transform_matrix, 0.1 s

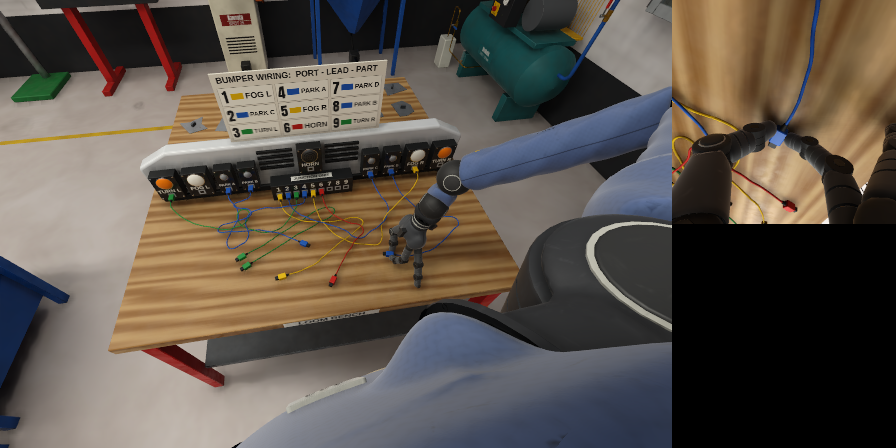R 477 -493 880, 14 20 -97, -97 22 -9, 67, tips 0 -21 175, 15 126 155, -15 11 177. Base. Head -30 53. Camera 119 -49 1752, 52 -30 -80, -51 -86 0
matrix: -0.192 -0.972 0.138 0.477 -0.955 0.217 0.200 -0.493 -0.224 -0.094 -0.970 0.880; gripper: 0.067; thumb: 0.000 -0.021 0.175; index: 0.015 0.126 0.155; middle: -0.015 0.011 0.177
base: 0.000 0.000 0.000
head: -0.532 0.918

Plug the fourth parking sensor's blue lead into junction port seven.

matrix: -0.192 -0.972 0.139 0.477 -0.956 0.217 0.199 -0.493 -0.224 -0.094 -0.970 0.886; gripper: 0.051; thumb: 0.000 -0.011 0.174; middle: -0.015 0.004 0.173
